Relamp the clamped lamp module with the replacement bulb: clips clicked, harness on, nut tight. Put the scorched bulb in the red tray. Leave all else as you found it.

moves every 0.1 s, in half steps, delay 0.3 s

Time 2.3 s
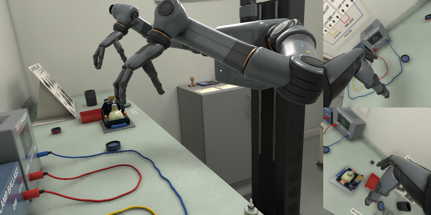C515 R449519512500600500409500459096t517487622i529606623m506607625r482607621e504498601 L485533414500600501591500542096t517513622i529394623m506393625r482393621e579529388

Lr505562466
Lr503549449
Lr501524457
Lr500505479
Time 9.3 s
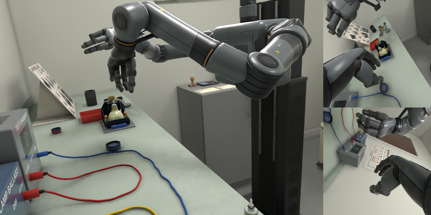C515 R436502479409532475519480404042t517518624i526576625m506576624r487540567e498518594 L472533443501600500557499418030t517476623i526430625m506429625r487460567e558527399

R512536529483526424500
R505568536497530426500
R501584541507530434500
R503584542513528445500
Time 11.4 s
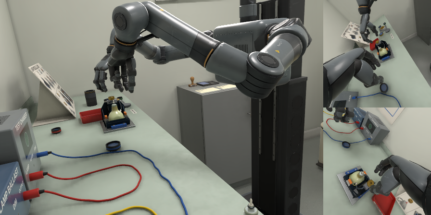C515 R445543501500600500431500427042t517518624i526576625m506576624r487540567e500521596 L472533443501600500557499418030t517476623i526430625m506429625r487460567e558526399

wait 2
R499502502500510500500t500503500i500499500
R499504502500522500500t500509499i500496500m500496500r500500499
R502508501500534500500t500503500i500499500m500499500r500500501
R502508501500544500500t500509498i500495499m500495499r500500498
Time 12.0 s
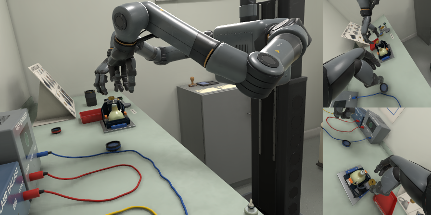C515 R445544501500600500431500428042t517518624i526576625m506576624r487540567e500522596 L472533443501600500557499418030t517476623i526430625m506429625r487460567e558526399

R499510502502552501500t500496500i500501500m500500501r500500501
R499510504502554501500m500500501
R499510502500546500500i500502501r500500501
R500510500500536500500
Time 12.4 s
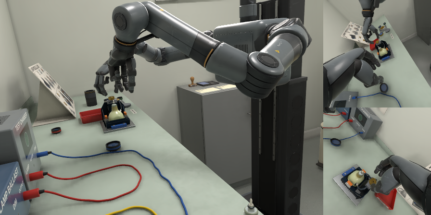C515 R445545501500600500416500446034t517524623i526574624m506574624r487540567e500522595 L472533443501600500557499418030t517476623i526430625m506429625r487460567e558526399

R500516500500522500500m500500499
R501520503502510501500t500503500i500497499m500496499
R501516503t500505500i499493499m500494499
R500506500500500500500i499494500m500495500
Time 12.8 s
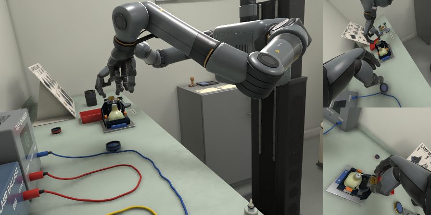C515 R445548501500600500402500480038t517520623i526574625m506574625r487540567e497525590 L472533443501600500557499418030t517476623i526430625m506429625r487460567e558526399

Rt500504500m500496500
Rt500503500i500496500m500496500
Rt500503500i499495500m500496500
Rt500503500i499495500m500496500
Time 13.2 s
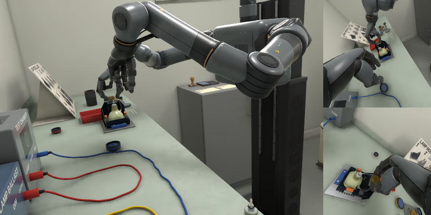C515 R445551502500600500401500483028t517524623i525568625m506568624r487540567e497526590 L472533443501600500557499418030t517476623i526430625m506429625r487460567e558526399

Rt500504500i500495500m500496500
Rt500504500i500500499m500496500
R502500501t500499500i500500499m500496500
Rt500504499i500496499m500499499
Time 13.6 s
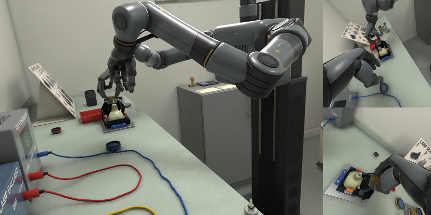C515 R445551502500600500401500483021t517527623i525565625m506564624r487540567e497526590 L472533443501600500557499418030t517476623i526430625m506429625r487460567e558526399

Rt501514496i499490498m500494497r500500497
Rt502521494i499487497m500492496
Rr500500497
Ri499488496r500500497
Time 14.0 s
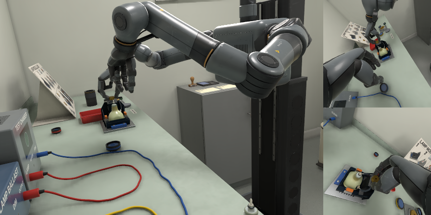C515 R445551502500600500401500483019t517528623i525564625m506562624r487540567e497526590 L472533443501600500557499418030t517476623i526430625m506429625r487460567e558526399

R500500500500492500500r500500497
R500500500500456500500i499487496r500500497
R500500500500416500500r500500497
R502500501500398500500t503520493m500492497
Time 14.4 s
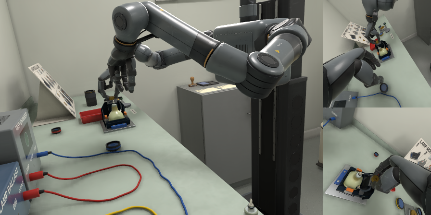C515 R445551502500600500402500481016t517529623i525563625m506561624r487540562e498526591 L472533443501600500557499418030t517476623i526430625m506429625r487460567e558526399

R502500501500394500500t503523492i499486495m500491496r500501497
R502500501498392499500t503525491i499484494m500489495
R502500501499392497500t503526490i499483494m500488495
R500500500501394498500r500501499
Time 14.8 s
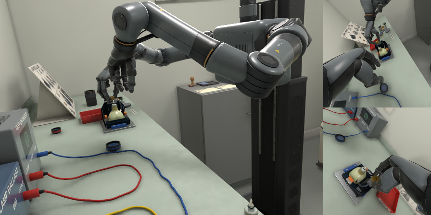C515 R445551502500600501430500429016t517530623i525564625m506561624r487540559e501523597 L472533443501600500557499418030t517476623i526430625m506429625r487460567e558526399

R502500501500394500500t504526490
R502500501500392500500
R503500499500392500500
R503500499500394500500
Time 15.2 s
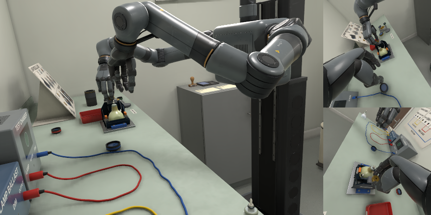C515 R444551502500600500513500401015t516530623i525563625m506561624r487542557e496524589 L472533443501600500557499418030t517476623i526430625m506429625r487460567e559526399

R503500499500400500500t504520493i499488496m500491496e466468411
R502498501502438501500t501507498i500496499m500497499e479464449
Rt500501500i500501500m500501500
R501500503502498501500t499500500i500502500m500502500
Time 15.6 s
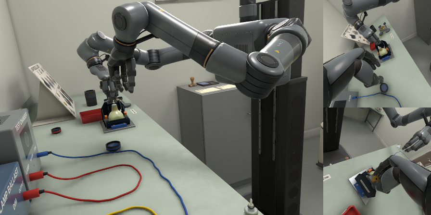C515 R444551502500600499580499440015t516529623i525563625m506560624r487542557e487521569 L472533443501600500557499418030t517476623i526430625m506429625r487460567e558526399

Rt500499500i500503500m500503500
Ri500503500m500503500
Rt501496500i501505500m500506500r500499501
Rt501494500i501505500m500508500r500499505
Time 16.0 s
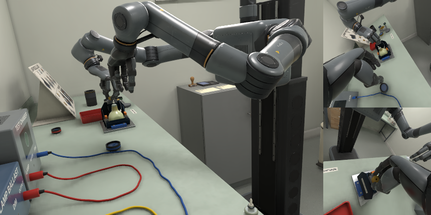C515 R444550502500600500585500447021t515527624i525565625m506564624r487542557e487519567 L472533443501600500557499418030t517476623i526430625m506429625r487460567e558527399

Rt501495500m500506500
Rt501498500r500499506
R500500500500508500500r500499505e502492512
R500500500500550500500e513490555
R500500500500594500500r500500503
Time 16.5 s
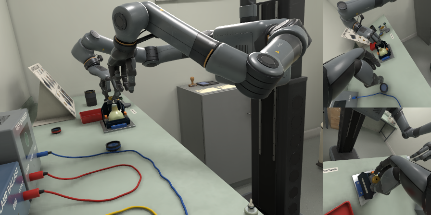C515 R444550502500600500585500447032t517522624i526571625m506571624r487541561e487519567 L472533443501600500557499418030t517476623i526430625m506429625r487460567e558527399

R501500503499614502500
R501498503499618502500
R498500499498614499500
R500500496498610499500 L500502496
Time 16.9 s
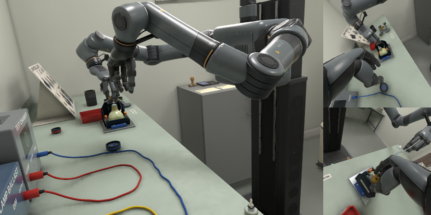C515 R444551501500600501561501420032t517522624i526571625m506571624r487540566e489518577 L472533442501600500557499418030t517476623i526430625m506429625r487460567e558527399

R503500497497604501500
R504498500497600501500
R503500499497600501500
R500500500499602502500 L497500501
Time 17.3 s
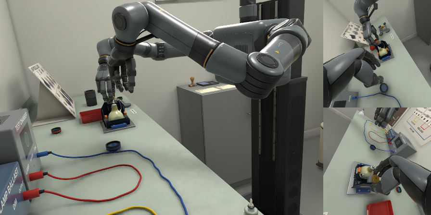C515 R444551502501600502470502405033t517522624i526571625m506571624r487540567e501513598 L472533442501600500557499418030t517476623i526430625m506429625r487460567e558527399

R498500499499608502500e475512466
R499500497501614503500
R501498498501616503500t500504500i500496500m500497500
R501498498502618501500t500509500i499490500m500491500e451520406 L501500498
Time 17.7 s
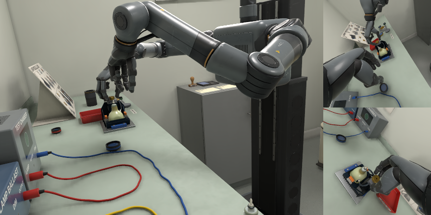C515 R445551502501600500412501453033t517522624i526571625m506571624r487540567e499513597 L472533443501600500557499418030t517476623i526430625m506429625r487460567e558527399

R501500498502616501500t500511500i499489500m500489500e456480405
R501500498502610501500t500505499i500497499m500498499r500500499e461438409
R500500500503600499500t501513496i500494498m500497498r500500497e475408421 Le500498500
R501498503503564499500t503523491i499490495m500493495e488426448
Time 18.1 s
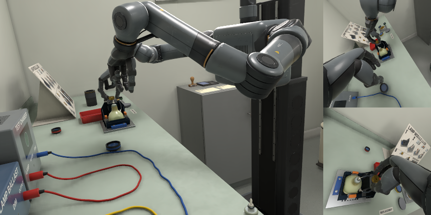C515 R445551501501600499407501537022t517527624i525565625m506566624r487540567e490516578 L472533443501600500557499418030t517476623i526430625m506429625r487460567e558527399

R501496503502520501500t504525491i499488496m500490496r500500497e500454485
R499496504502460501500t504525491i499485495m500489496r500500497e513446527
R499496504500410500500r500500497
R500496504498384499500t504525490r500500497
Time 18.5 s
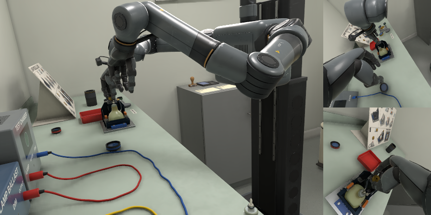C515 R445551501501600500443500582016t516531623i525564624m506564623r487540564e486501568 L472533442501600500557499418030t517476623i526430625m506429625r487460567e558527399

R499498502498378499500t504526490r500500497
R499498502499380502500
R499498502499380502500r500501497
R500498500499388502500e547484561
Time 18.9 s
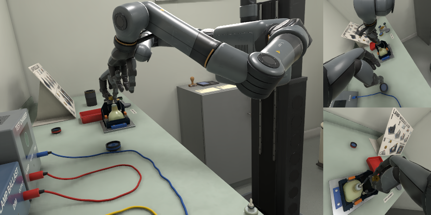C515 R445551501501600500405501531016t517531623i525564624m506562623r487540561e493495585 L472533443501600500557499418030t517476623i526430625m506429625r487460567e558527399

R500498500499398502500
R500498500499404502500r500501499 L501500498
R500498500497410501500
R500498500497416501500
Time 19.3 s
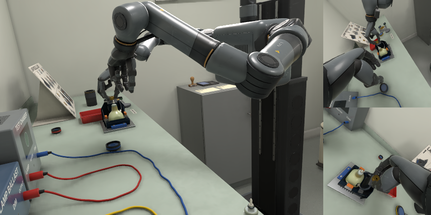C515 R445551502501600501413501450015t517531623i525564624m506562623r487541557e503493598 L472533443501600500557499418030t517476623i526430625m506429625r487460567e558526399

R500498500500418500500
R501498498500414500500e469534470
R501498498500412500500
R501498498500402500500
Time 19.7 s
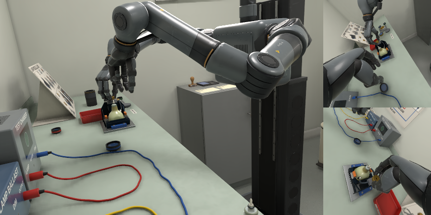C515 R445551502500600501462500407015t517531623i525564624m506562623r487542557e502493597 L472533443501600500557499418030t517476623i526430625m506429625r487460567e559526399

R501498498500388500500
R501498498500382500500 L500500500
R503498499501386498500t503522492i499487496m500493497r500501500e455520390
R503498499501422498500t501509498i500495499m500497499
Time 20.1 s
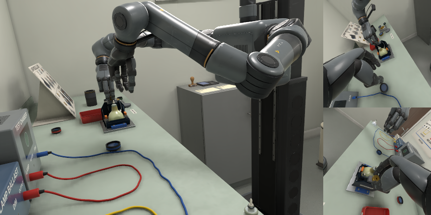C515 R444551502499600501522501402015t517531623i525564624m506562623r487542557e495500590 L472533443501600500557499418030t517476623i526430625m506429625r487460567e558526398

R503498499502470501500t500499500i500501500m500501500r500499500
Ri500501500r500499500
R504498501502500501500t500499500i500502500m500502500
Rt500499500i500503500m500502500
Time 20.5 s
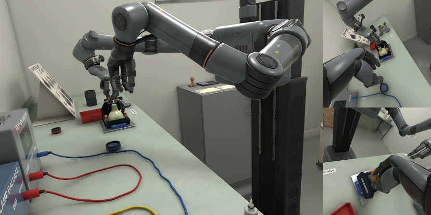C515 R444551502501600499583499445016t517530623i525564625m506562623r486543557e487505570 L472533442501600500557499418030t517476623i526430625m506429625r487460567e558527399

R500500500t500497500i500505500m500505500
R500500500t500495500i500505500m500506501r500499505
Rt500495500
Rt500497500r500500507
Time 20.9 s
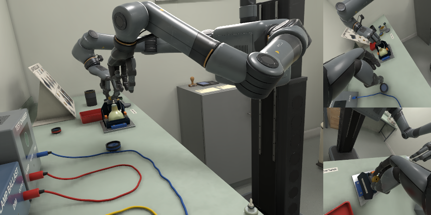C515 R444550502500600500585500447022t517527624i525567625m506565623r487542557e487505570 L472533443501600500557499418030t517476623i526430625m506429625r487460567e558527399

R500500500500502500500t500499500r500499506
R500500500500540500500m500501500
R500500500502588501500e526482581
R500498504500612500500r500500501
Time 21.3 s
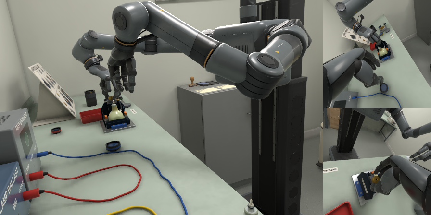C515 R444550502500600500585500447032t517522624i526571625m506570624r487541563e487505570 L472533443501600500557499418030t517476623i526430625m506429625r487460567e558527399

R501498503497616501500
R502500501497608501500
R501500498497596501500e546464559
R501502498500590500500
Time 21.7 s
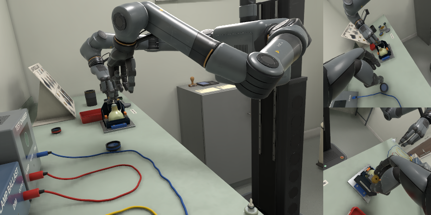C515 R444550502500600501545501411032t517522624i526571625m506571624r487540566e492502584 L472533443501600500557499418030t517476623i526430625m506429625r487460567e558526399

R501500498499586502500 L501500498
R503498499497584501500
R503500499497586501500
R503500499499588502500
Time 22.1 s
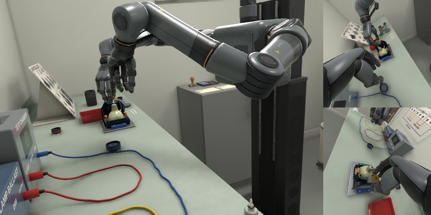C515 R444551502501600502465502406032t517522624i526571625m506571624r487540567e502494598 L472533443501600500557499418030t517476623i526430625m506429625r487460567e558527399

R501500498499594502500e479522481 L500500500
R501500498499604502500
R500500500502612501500t500502500i500498500m500499500
R498498499502616501500t500507500i499493500m500493500
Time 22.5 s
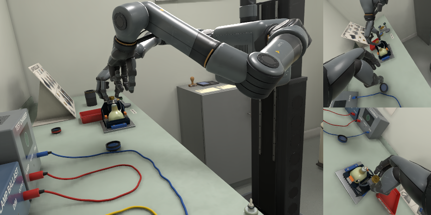C515 R445550502501600500420501440032t517522624i526571625m506571624r487540567e503495599 L472533443501600500557499418030t517476623i526430625m506429625r487460567e558527399

R499500497502620501500t500509500i499491500m500491500e447516400
R501500498502618501500t500506499i500497499m500498499r500500499e457500397
R501500498504614501500t502515496i500494498m500495498r500500497e471468400
R500498500504578501500t503524491i499490496m500492496e484462425
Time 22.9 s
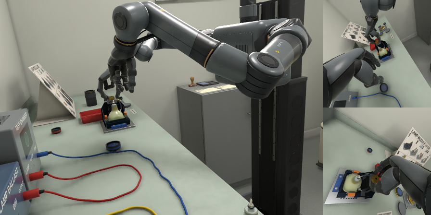C515 R445551502501600499404501529025t517526624i525567625m506567624r487540567e491501581 L472533443501600500557499418030t517476623i526430625m506429625r487460567e558527399

Rt504526490i499488496m500489496r500500497
Rt504525491i499486496r500500497
Rm500490496r500500497
R499496504500498500500r500500497
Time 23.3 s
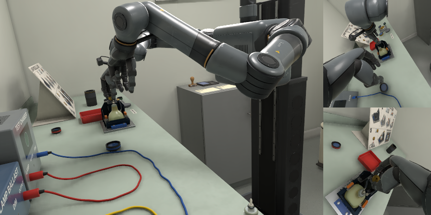C515 R445551501500600500443500583016t516531623i525565624m506563623r487540564e487496567 L472533442501600500557499418030t517476623i526430625m506429625r487460567e558527399

R499496502500462500500t504524491i499488496m500492497r500500497e512472529
R499496502500414500500t504523492
R499496502500388500500i499489496r500501498
R499498502500380500500t504522493r500501498
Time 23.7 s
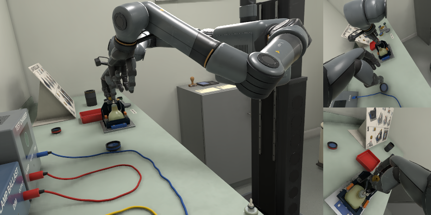C515 R445551501500600500440500580016t516531623i525564624m506562623r487540560e488494569 L472533442501600500557499418030t517476623i526430625m506429625r487460567e558527399

R499498502500380500500m500493497
R500498500500382500500
R500498500500388500500t503521492r500501499
R500498500499398502500e534486539
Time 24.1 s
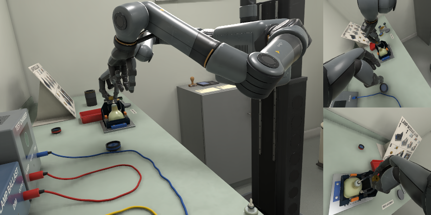C515 R445551501501600500401501511016t517531623i525564624m506562623r487541558e496492589 L472533443501600500557499418030t517476623i526430625m506429625r487460567e558527399

R498498499497406501500 L501500498
R499498497498412499500
R498498499500416500500
R501498498500418500500t502520493r500501500
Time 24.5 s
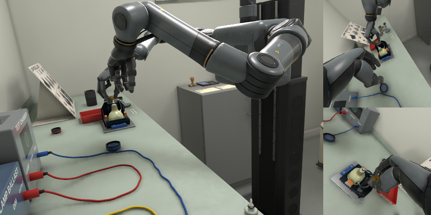C515 R445551502500600501423501436016t517531623i525565624m506562623r487542556e504490598 L472533443501600500557499418030t517476623i526430625m506429625r487460567e558526399

R501496498498416499500e473530476
R501496498498412499500e462554466
R501498498500402500500
R503498499500392500500 L500500500
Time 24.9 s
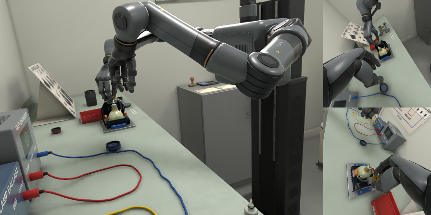C515 R445551502500600501476501403016t517531623i525564624m506562623r486543556e500493595 L472533443501600500557499418030t517476623i526430625m506429625r487460567e559526398

R503498499501384498500
R503498499503382499500t501518494i499490497m500494497e457516391
R504498500503416499500t501508498i500495499m500497499
R504496500503464499500t500499500i500501500m500501500
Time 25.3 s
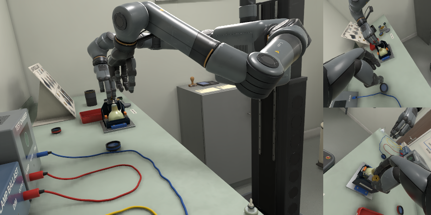C515 R444551502499600499550500413016t517531623i525564624m506562623r486543556e490503580 L472533443501600500557499418030t517476623i526430625m506429625r487460567e558527399

hold
Rt500499500i500502500m500502500
R502500501502500501500i500503500m500503500
Rt500498499i500505500m500504500
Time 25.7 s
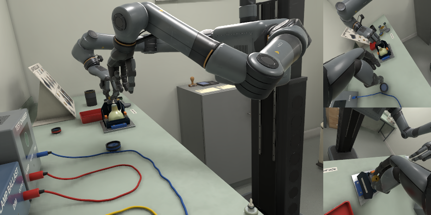C515 R444550501500600499585499447019t517528623i525565624m506562623r486543556e487504570 L472533442501600500557499418030t517476623i526430625m506429625r487460567e558527399

Rt500496500m500506501r500498504
Rt500495500r500497506
Rr500498507
R499500502500502500500t500499500i500501500r500499506
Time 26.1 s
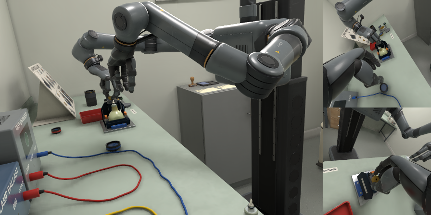C515 R444550502500600500585500447025t517526623i526569624m506566623r486543556e487504570 L472533443501600500557499418030t517476623i526430625m506429625r487460567e558527399

R499500502500536500500m500501500r500500504
R500500500500582500500r500500503e529482580
R501498503500610500500
R501498503500618500500
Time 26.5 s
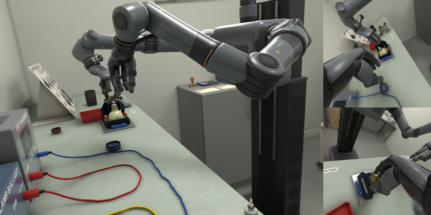C515 R444550502500600500583500444031t517522623i526570624m506570624r487540565e487503573 L472533442501600500557499418030t517476623i526430625m506429625r487460567e558527399

R502498501497610501500
R501500498497600501500
R501500498499594502500e539468543
R501498496497588501500
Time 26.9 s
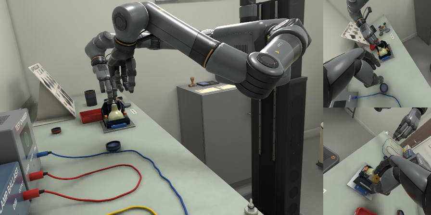C515 R444550502500600501527501404032t517523623i526571624m506571624r487540567e494499588 L472533443501600500557499418030t517476623i526430625m506429625r487460567e558527399

R503498497497584501500
R503500499497586501500
R501500498499590502500
R501500498500592500500e479518481
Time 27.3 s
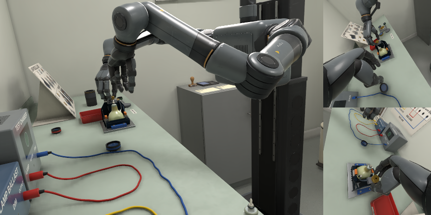C515 R444550502500600501457501410032t517523623i526571624m506571624r487540567e503493598 L472533443501600500557499418030t517476623i526430625m506429625r487460567e558527399

R501500498500602500500
R500500500501612503500t500501500m500499500
R498498499501616503500t500506500i499494500m500494500
R499498497502618501500t500511500i499490500m500489500
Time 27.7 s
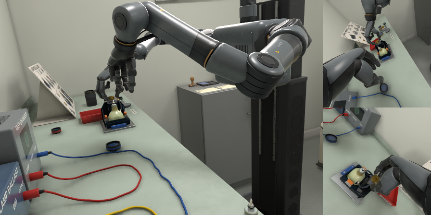C515 R445551502501600500406501465032t517523623i526571624m506571624r487540567e499496595 L472533443501600500557499418030t517476623i526430625m506429625r487460567e558527399

R501500498503618499500i499490500e456500394
R501500498503614499500t500503500i500501500m500500499e471464398
R502498501504578501500t502510496i500499498m500500498r500500497e487456428
R502498501504530501500t503519493i500495497m500496497
